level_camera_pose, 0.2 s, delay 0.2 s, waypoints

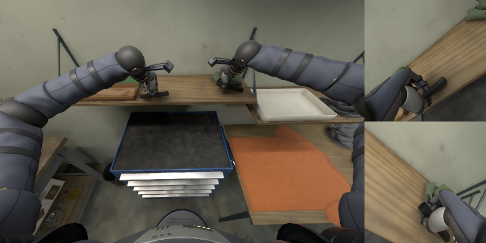R 193 335 516, 4 100 4, 0 -4 100, 0, tips 15 39 122, 21 53 124, 4 53 123, -12 57 121, -27 58 108. L -127 333 461, 0 100 4, 1 4 -100, 15, tips 14 -30 124, 21 -60 125, 4 -60 125, -13 -58 121, -28 -57 109. Base. Head 0 49. Camera 1647, 0 75 66, 100 0 0
R548584379504600504500496600000t500500500i500500500m500500500r500500500l500500500 L468583365500600504501504400015t500500500i500500500m500500500r500500500l500500500 B500500500 E500500

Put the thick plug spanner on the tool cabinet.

R548580376504600503500497600000t500512496i499492497m500498499r500497499l501499500 L468583365500600503501503400001t498478492i500512496m501505498r500504499
